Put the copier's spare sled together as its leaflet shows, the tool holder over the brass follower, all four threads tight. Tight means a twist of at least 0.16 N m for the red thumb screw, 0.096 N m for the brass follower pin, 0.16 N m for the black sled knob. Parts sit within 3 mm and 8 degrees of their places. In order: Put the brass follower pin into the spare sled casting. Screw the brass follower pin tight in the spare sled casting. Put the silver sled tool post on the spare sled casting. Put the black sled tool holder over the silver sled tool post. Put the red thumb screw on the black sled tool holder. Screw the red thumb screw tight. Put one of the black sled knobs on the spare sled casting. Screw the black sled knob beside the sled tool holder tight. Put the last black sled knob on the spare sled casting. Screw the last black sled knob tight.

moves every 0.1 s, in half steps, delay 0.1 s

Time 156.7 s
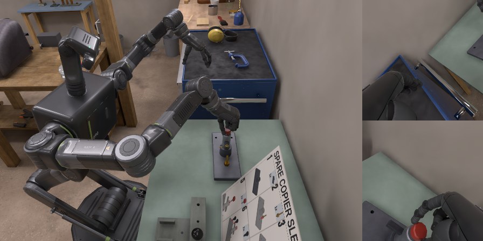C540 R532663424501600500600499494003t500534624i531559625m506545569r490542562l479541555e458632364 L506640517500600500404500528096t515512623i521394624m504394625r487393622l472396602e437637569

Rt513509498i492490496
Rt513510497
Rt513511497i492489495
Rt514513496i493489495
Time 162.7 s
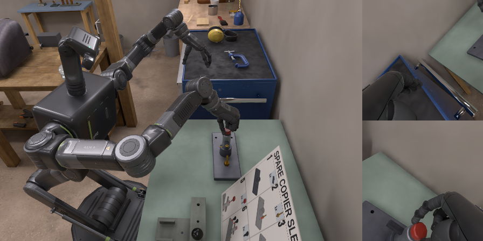C540 R532663424501600500600499494005t501532624i529560625m506545569r490542562l479541555e458632364 L506640517500600500404500528096t515512623i521394624m504394625r487393622l472396602e437637569

Rt514511497i493489495
Rt514512496i492489495
Rt514513496i492488495
Rt513515495
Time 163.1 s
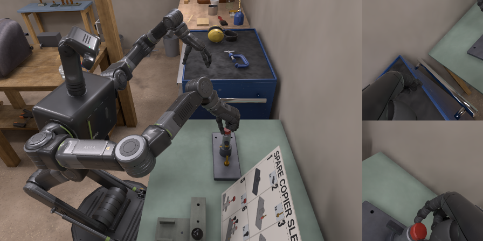C540 R533663424501600500600499494011t508528624i523564626m506545569r490542562l479541555e458632364 L506641517500600500404500528096t515512623i521394624m504394625r487393622l472396602e437637569

Rt511516495i496486495
Rt509517495
Rt504499499i498503500
Rt502496499i499505500
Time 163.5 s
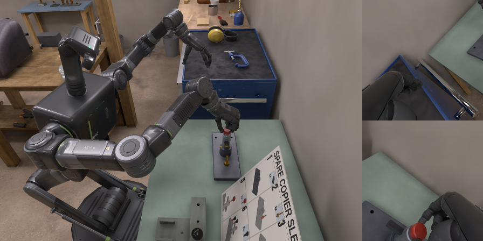C540 R532663424501600500600499494014t516526625i515565625m506545569r490542562l479541555e458632364 L506640517500600500404500528096t515512623i521394624m504394625r487393622l472396602e437637569

Rt500496499i500505500
Rt493498500i506502500
Rt486502500i513498500
Rt482507500i516493500
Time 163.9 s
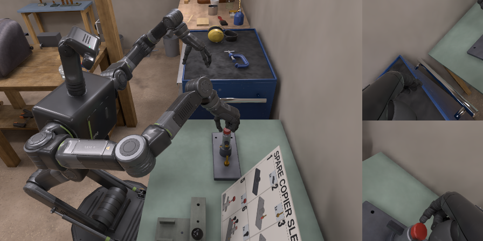C540 R532663424501600500600499494020t513522624i519570625m506545569r490542562l479541555e458632364 L506640518500600500404500528096t515512623i521394624m504394625r487393622l472396602e437637569

Rt487509500i512492500
Rt497510500i504490499
Rt507513499i495487497
Rt511515498i491485495
